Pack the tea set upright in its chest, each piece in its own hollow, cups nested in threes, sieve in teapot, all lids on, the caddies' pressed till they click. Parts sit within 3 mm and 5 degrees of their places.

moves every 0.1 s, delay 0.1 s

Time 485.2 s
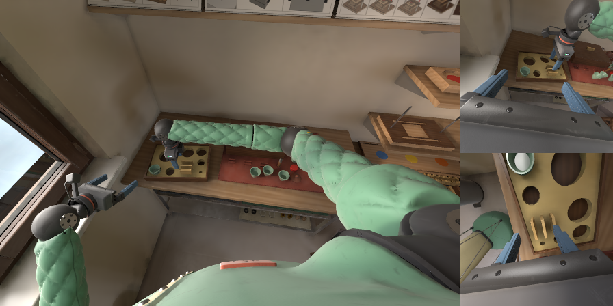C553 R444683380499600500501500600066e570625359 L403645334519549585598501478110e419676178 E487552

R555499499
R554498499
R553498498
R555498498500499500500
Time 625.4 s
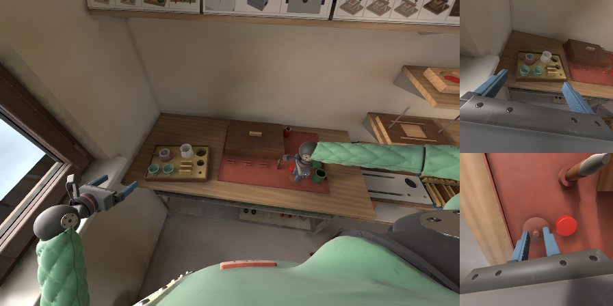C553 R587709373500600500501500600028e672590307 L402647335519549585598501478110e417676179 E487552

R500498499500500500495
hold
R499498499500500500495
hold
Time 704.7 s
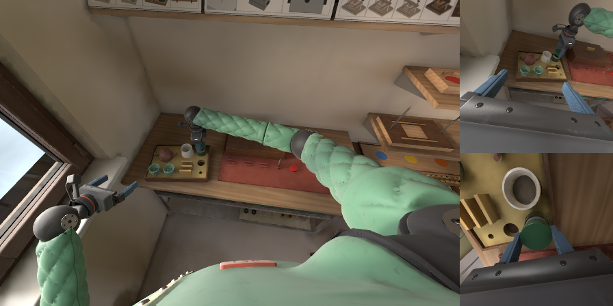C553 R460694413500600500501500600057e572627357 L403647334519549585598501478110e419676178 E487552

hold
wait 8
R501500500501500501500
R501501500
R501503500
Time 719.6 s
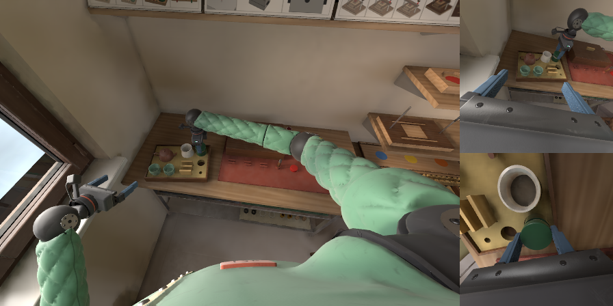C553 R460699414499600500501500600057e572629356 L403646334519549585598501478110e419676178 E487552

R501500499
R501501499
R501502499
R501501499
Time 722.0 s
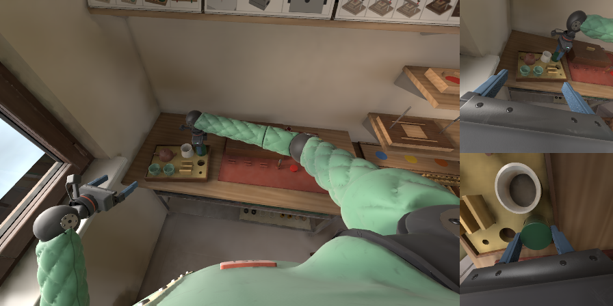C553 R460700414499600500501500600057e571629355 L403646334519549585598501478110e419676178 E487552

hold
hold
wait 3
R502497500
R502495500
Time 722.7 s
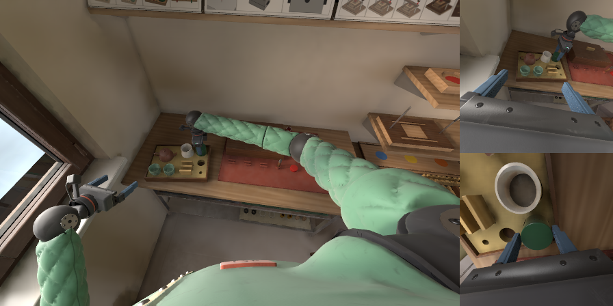C553 R460700414499600500501500600063e572629355 L403646334519549585598501478110e419676178 E487552

R501494500
R501495499
hold
hold
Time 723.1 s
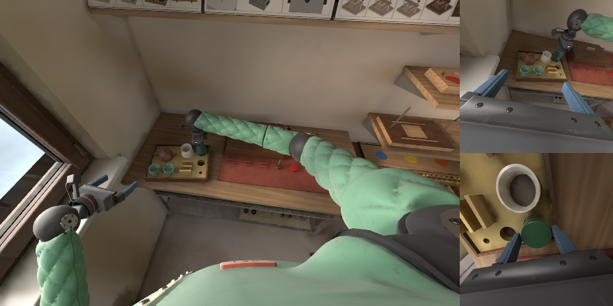C553 R460699414499600500501500600063e572629356 L403646334519549585598501478110e419676178 E487552

hold
R501499499500500500460
R501499499500500500460
R501498499500500500460
R501498499500500501490
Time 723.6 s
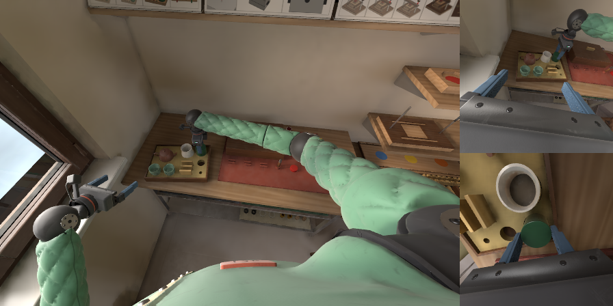C553 R460699414499600500501500600057e572629356 L403646334519549585598501478110e419676178 E487552

R501499499500500501490
R501499499500500500490
hold
hold
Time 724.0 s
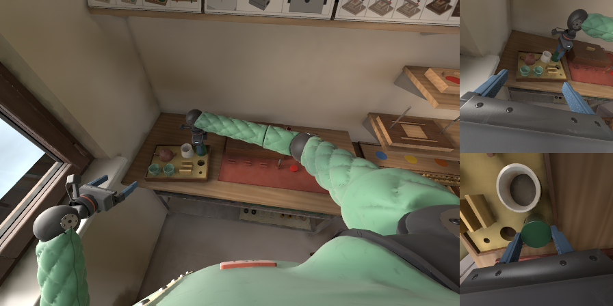C553 R460699414499600500501500600057e572629356 L403646334519549585598501478110e419676178 E487552

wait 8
R501500499
R501501499
R501502499
R501503499
R501505499
R501506499
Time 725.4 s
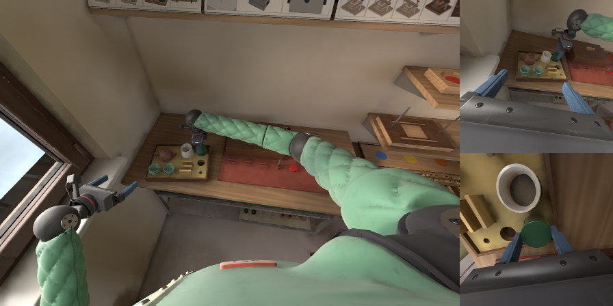C553 R460699414499600500501500600057e571629356 L403647334519549585598501478110e419676178 E487552

R501507499
hold
R501507498
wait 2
R501505499
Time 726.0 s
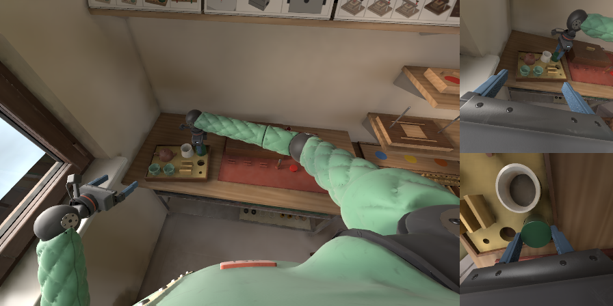C553 R460700415499600500501500600057e571629356 L403647335519549585598501478110e418676179 E487552

R500503499
R500501499
R500499498
R500497498
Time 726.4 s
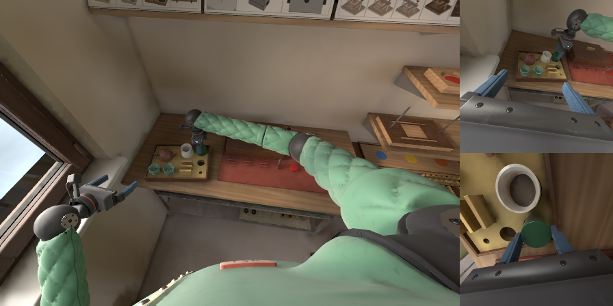C553 R460699414499600500501500600057e571629356 L403647334519549585598501478110e419676178 E487552

R500496499
R501495499
R501495499
hold
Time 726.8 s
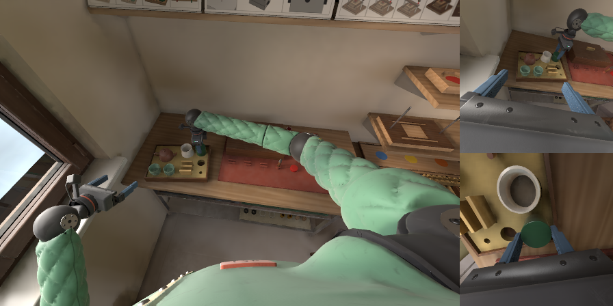C553 R460699414499600500501500600057e572629355 L403646334519549585598501478110e419676178 E487552

hold
hold
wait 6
R502499499
hold
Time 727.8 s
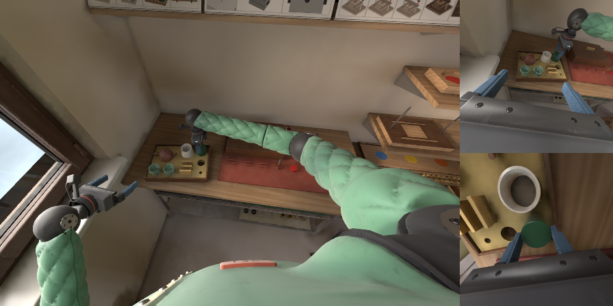C553 R460698414499600500501500600057e572629356 L403646334519549585598501478110e419676178 E487552

R502500499
R501500499
R501500499
hold
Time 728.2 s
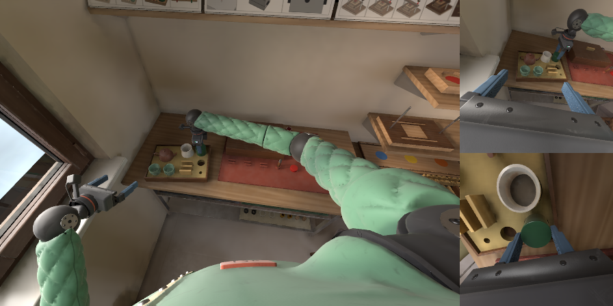C553 R460699414499600500501500600057e572629355 L403646334519549585598501478110e419676178 E487552

R501500499
hold
R501500499
R501499499
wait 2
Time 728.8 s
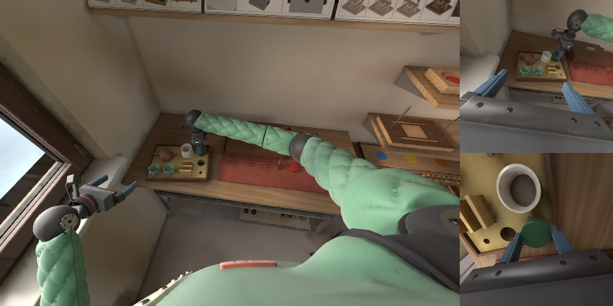C553 R460699414499600500501500600057e572629355 L403646334519549585598501478110e419676178 E487552

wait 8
R501498500500500500514
R501498500500500500508
hold
hold
hold
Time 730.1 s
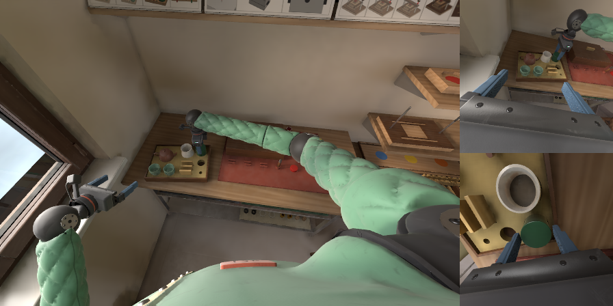C553 R460699414499600500501500600065e572629355 L403646334519549585598501478110e419676178 E487552

hold
R501495499
R502491499
R502482500
R503475500
R509468502
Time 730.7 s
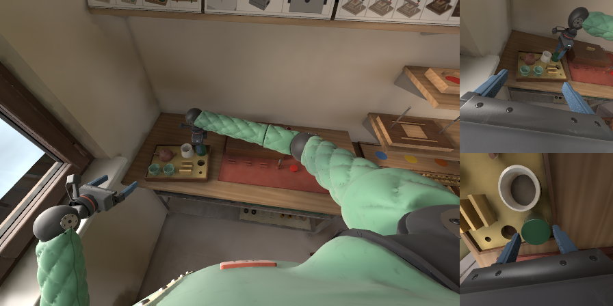C553 R461696414499600500501500600065e572628356 L403646334519549585598501478110e419676178 E487552

R521468504
R536476510
R547490512
R552498513
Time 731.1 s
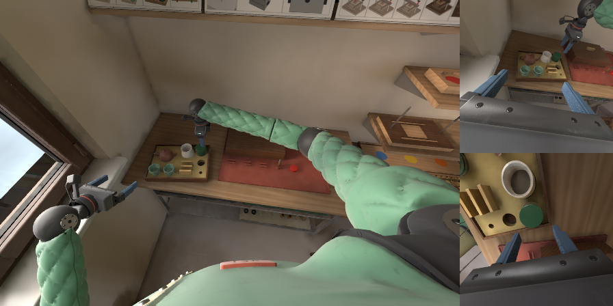C553 R468685416499600501501499600065e581624358 L403647334519549585598501478110e419676178 E487552

R553498513500501500493
R553498514e536490495
R553499514
R553498515
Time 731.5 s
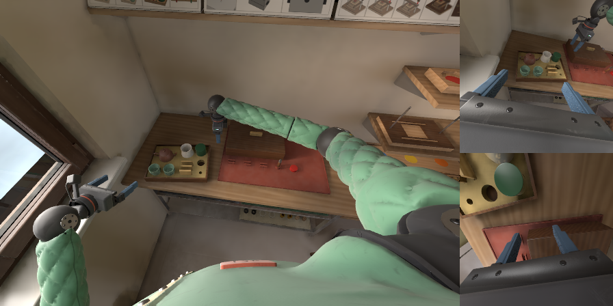C553 R491685422499600501502499600058e600620354 L403646334519549585598501478110e418675178 E487552

R554498514
R552498514500501500500
R553499514
R553499514
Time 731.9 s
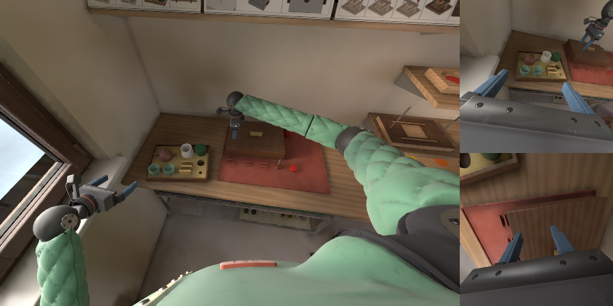C553 R513684428499600500503500600058e614617350 L403646334519549585598501478110e418676178 E487552

R551498515
R552498516500501499500
R551498515e521488495
R551498515
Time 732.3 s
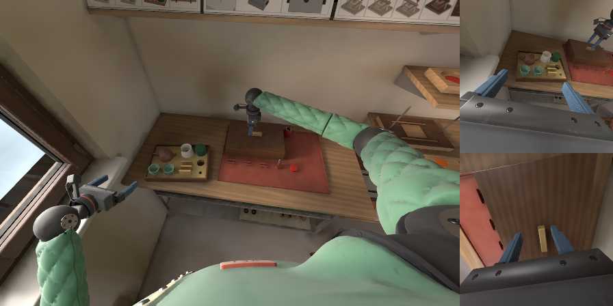C553 R534685435499600500504500600058e625612346 L403646334519549585598501478110e418676178 E487552

R550498514500501500500
R551500513
R552500513
R552499514
